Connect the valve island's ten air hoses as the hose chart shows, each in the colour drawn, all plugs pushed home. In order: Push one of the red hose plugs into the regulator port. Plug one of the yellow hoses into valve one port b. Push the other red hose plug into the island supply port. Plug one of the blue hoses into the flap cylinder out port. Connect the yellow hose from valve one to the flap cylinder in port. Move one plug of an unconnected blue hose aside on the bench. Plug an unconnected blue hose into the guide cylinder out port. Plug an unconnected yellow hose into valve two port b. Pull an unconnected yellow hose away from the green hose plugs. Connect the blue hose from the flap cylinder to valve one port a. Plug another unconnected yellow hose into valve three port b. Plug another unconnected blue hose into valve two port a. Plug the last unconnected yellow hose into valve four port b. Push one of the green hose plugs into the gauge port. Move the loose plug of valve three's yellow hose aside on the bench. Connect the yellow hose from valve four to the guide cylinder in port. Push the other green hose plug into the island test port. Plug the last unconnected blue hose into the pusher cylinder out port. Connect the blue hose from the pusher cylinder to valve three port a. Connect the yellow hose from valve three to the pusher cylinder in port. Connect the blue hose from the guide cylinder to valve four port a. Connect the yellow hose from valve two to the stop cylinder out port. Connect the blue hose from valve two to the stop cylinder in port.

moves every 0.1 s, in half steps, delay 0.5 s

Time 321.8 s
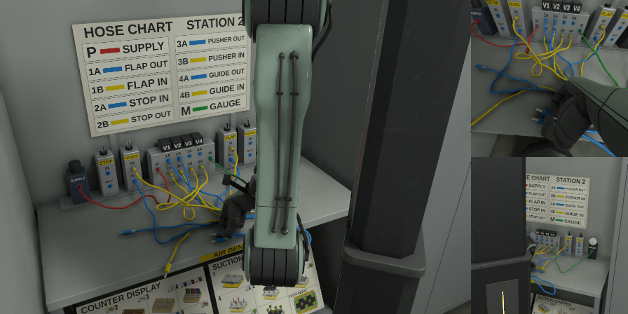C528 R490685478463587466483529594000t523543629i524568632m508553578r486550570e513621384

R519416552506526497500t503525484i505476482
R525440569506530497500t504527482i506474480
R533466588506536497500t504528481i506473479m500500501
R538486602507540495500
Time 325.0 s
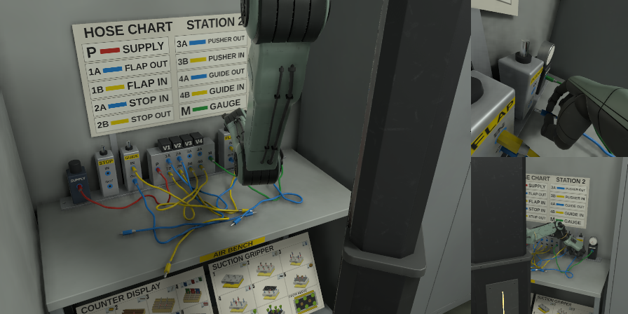C528 R520677573487596526590500544000t523543629i529568633m508554574r486552566e511615455

hold
hold
hold
hold
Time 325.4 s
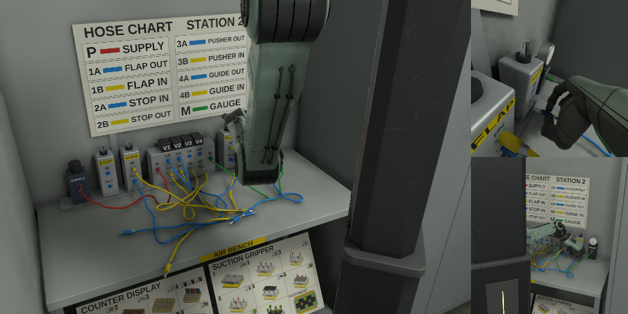C528 R520677573487596526590500544000t523543629i529568633m508554574r486552566e511615455

hold
hold
Rt503514492i499485490
hold
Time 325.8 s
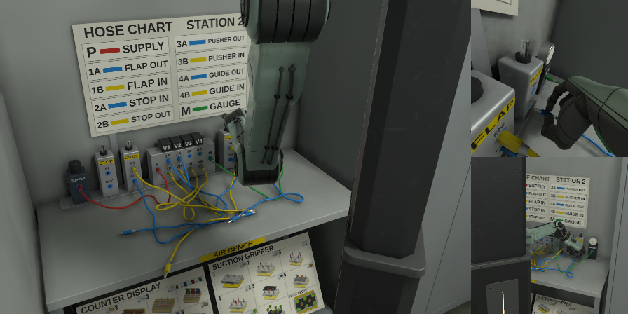C528 R520677573487596526590500544000t523543629i529568633m508554575r486551567e511615455

R497498505498506499500
R494496515497514498500t503515492i503486492
R495496518497516498500t503517491i503485491
Rt503515492i503486492
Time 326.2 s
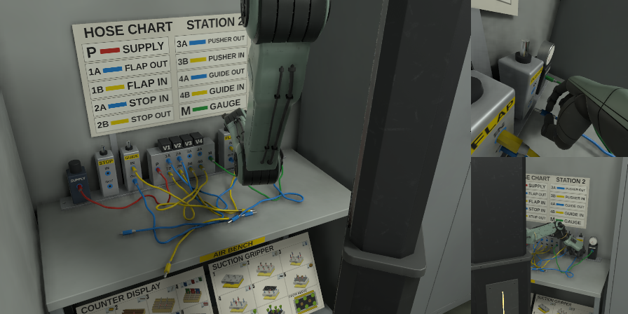C528 R520677573487596526590500544000t522543629i527568633m508554575r486551567e511615455

Ri501486491
hold
hold
hold
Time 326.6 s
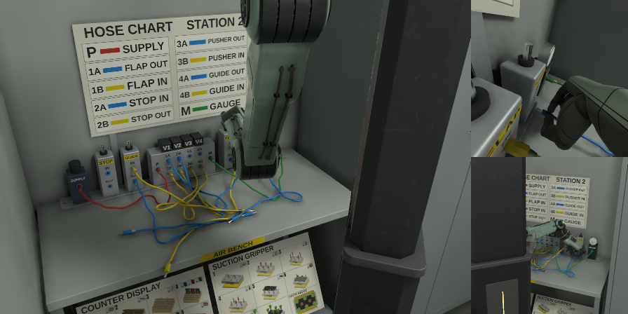C528 R519677575489596526593500538000t523543630i525567632m508554575r486551567e510613459

R499500502
hold
hold
R499496497500492500500
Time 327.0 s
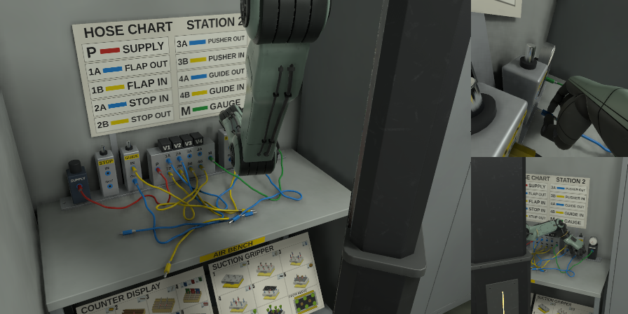C528 R519677575490596526593500536000t523543630i524568632m508554575r486551567e509611461

R498494499501484498500
R498498503502486501500
R496500507
R496500511500500500500
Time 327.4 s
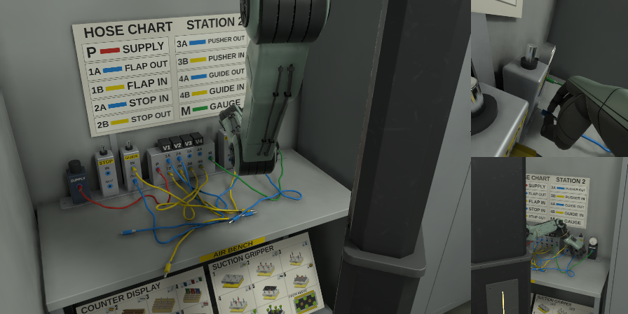C528 R519677575490596525593500536000t523543630i524568632m508554575r486551567e509611461

R495500513
R493500512
R490496513t503517491i503485491
R488496516t503519489i503482489
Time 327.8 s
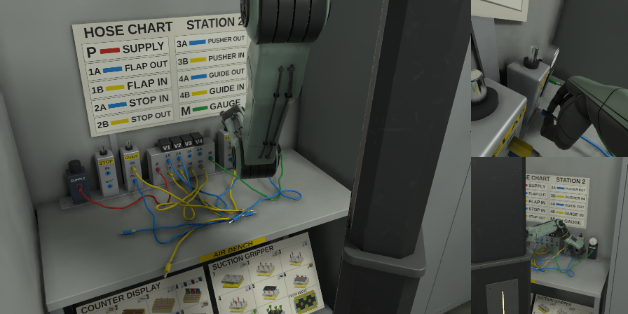C528 R519676576488596525590500544000t523543630i524568632m508554575r486551567e510612460

R486496520t504522487i505480487
R485498519t504524485i505478484
R481496521t505526483i505475481
R480494523t506528481i506473480
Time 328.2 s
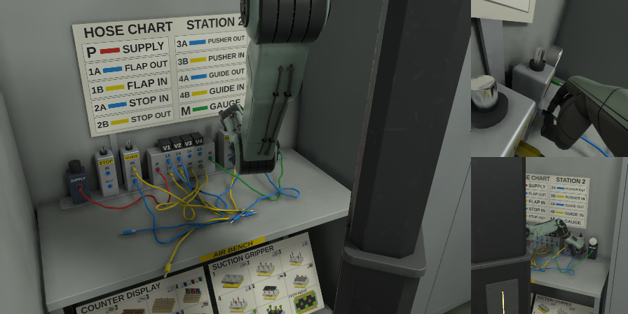C528 R518676578488596525590500543000t523543630i524568632m508554575r486551567e509611462

R479494525t505528481i506473479
hold
R482492515t506527482
hold
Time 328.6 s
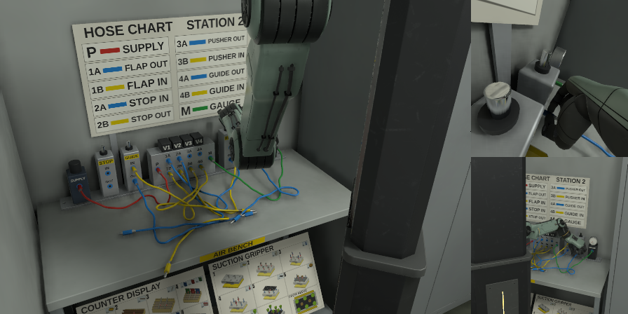C528 R517676580489596524590500543000t521544629i524568632m508554575r486551567e508609465

hold
R493496505
R499498497500500500500t505520487i505477485
R502498497t501507496i501492496
